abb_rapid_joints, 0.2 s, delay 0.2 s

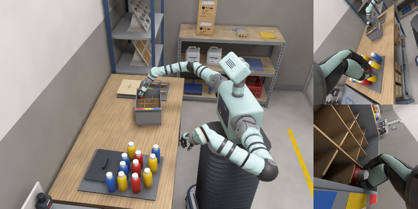R joints 41 83 -46 73 137 -49 -74, 546 -500 130, 41 -20 -89, 51 86 4, 25, tips 12 15 105, 17 53 105, 3 51 105. L joints 28 100 1 120 147 -79 1, 363 280 341, 4 -4 -100, -50 86 -6, 12, tips 12 -27 105, 17 -52 105, 4 -51 106. Torso joints 303. Base. Camera 608 1200 1307, -9 -80 -60, -99 12 -1
T_ROB_R: MoveAbsJ [41.0,82.6,-45.7,73.2,136.7,-48.5,-74.1], vmax, fine, tool0;
T_ROB_R: g_MoveTo 24.5;
T_ROB_R: Set_thumb [12.4,15.3,104.7];
T_ROB_R: Set_index [17.5,53.3,105.0];
T_ROB_R: Set_middle [2.6,51.5,105.4];
T_ROB_L: MoveAbsJ [27.7,99.8,1.4,120.2,147.4,-79.0,0.8], vmax, fine, tool0;
T_ROB_L: g_MoveTo 11.8;
T_ROB_L: Set_thumb [12.1,-27.1,104.8];
T_ROB_L: Set_index [17.5,-51.6,105.4];
T_ROB_L: Set_middle [3.5,-51.5,105.6];
Set_torso [302.6];
Set_base [0.0,0.0,0.0];

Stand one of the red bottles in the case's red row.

T_ROB_R: MoveAbsJ [41.0,82.6,-45.8,73.1,136.7,-48.6,-74.1], vmax, fine, tool0;
T_ROB_R: g_MoveTo 28.9;
T_ROB_R: Set_thumb [12.2,12.9,104.6];
T_ROB_R: Set_index [17.6,56.2,104.9];
T_ROB_R: Set_middle [2.6,54.3,105.4];
T_ROB_L: MoveAbsJ [27.8,99.8,1.3,120.2,147.4,-79.1,0.8], vmax, fine, tool0;
T_ROB_L: g_MoveTo 11.7;
T_ROB_L: Set_thumb [12.1,-26.9,104.9];
T_ROB_L: Set_middle [3.6,-51.5,105.6];
Set_base [0.1,0.2,0.0];
